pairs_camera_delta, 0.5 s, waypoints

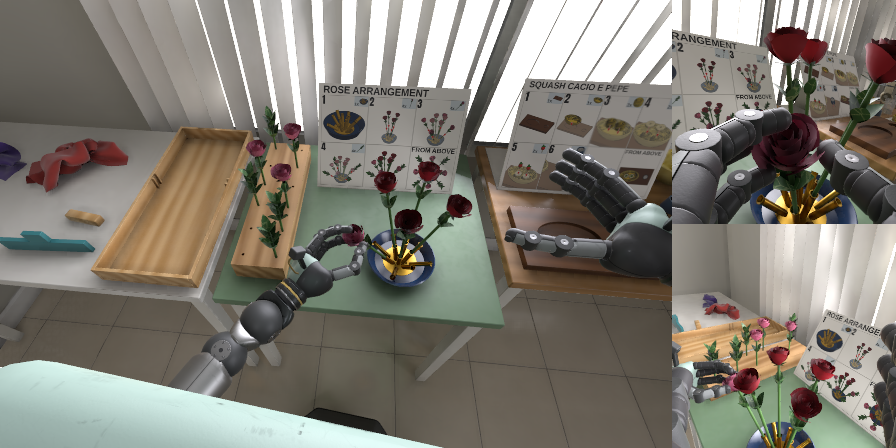R 289 -32 438, -73 -50 47, 67 -67 33, 126, tips 0 -75 145, 23 74 147, 0 74 147, -23 74 147. L 27 32 658, 69 -62 37, 71 50 -50, 44, tips 0 33 145, 23 -5 145, 0 -29 147, -23 -12 147. Base. Camera 739, 0 -60 -80

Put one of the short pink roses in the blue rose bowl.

R: position x=-1 y=+0 z=+0 rotation rx=+0.0 ry=+0.1 rz=+0.0 | L: position x=+6 y=+6 z=+11 rotation rx=-0.4 ry=-0.5 rz=+0.7 grip=-14 thumb thumb_x=+0 thumb_y=-7 thumb_z=-1 index index_x=+0 index_y=-1 index_z=+0 middle middle_x=+0 middle_y=+6 middle_z=-1 ring ring_x=+0 ring_y=+4 ring_z=-1
